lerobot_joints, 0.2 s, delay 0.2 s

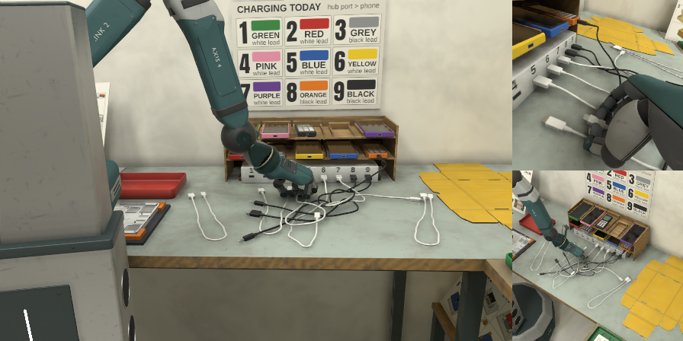R joints 78 35 128 -28 42, 198 -499 817, 44 -16 -88, -35 -94 -1, 0, tips 18 35 106, 19 55 107, 6 44 63. Torso joints 585. Base. Camera -742 -263 1178, 95 -14 -29, -15 -99 -3
{"j1.pos": 78.3, "j2.pos": 35.2, "j3.pos": 128.4, "j4.pos": -28.5, "j5.pos": 41.6, "grip.pos": 0, "thumb_x.pos": 17.6, "thumb_y.pos": 35.1, "thumb_z.pos": 106.0, "index_x.pos": 19.0, "index_y.pos": 55.4, "index_z.pos": 107.2, "middle_x.pos": 6.4, "middle_y.pos": 44.4, "middle_z.pos": 63.5, "t1.pos": 585.1, "forward.pos": 0.0, "left.pos": 0.0, "turn_left.pos": 0.0}

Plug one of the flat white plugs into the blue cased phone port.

{"j1.pos": 79.6, "j2.pos": 27.6, "j3.pos": 129.4, "j4.pos": -21.6, "j5.pos": 41.0, "grip.pos": 0, "thumb_x.pos": 20.7, "thumb_y.pos": 55.2, "thumb_z.pos": 94.0, "index_x.pos": 22.8, "index_y.pos": 37.2, "index_z.pos": 94.8, "middle_x.pos": 6.4, "middle_y.pos": 44.3, "middle_z.pos": 63.4, "t1.pos": 585.1, "forward.pos": 0.0, "left.pos": 0.0, "turn_left.pos": 0.0}
